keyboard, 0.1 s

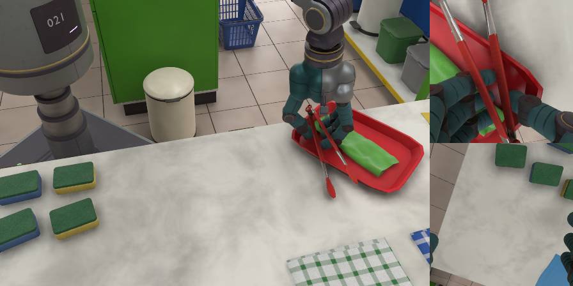R -494 520 302, 0 100 0, 79 0 62, 202, tips 0 -119 232, 37 116 235, 0 116 235, -37 116 235. L 270 757 763, 12 99 1, -98 12 13, 17, tips 0 21 229, 37 -21 233, 0 -24 234, -37 -21 233. Camera 797, 0 72 69, 100 0 0

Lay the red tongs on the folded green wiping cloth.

L> z3 thumb 0 4 1 index 0 -4 0 middle 0 -3 0 ring 0 -4 1
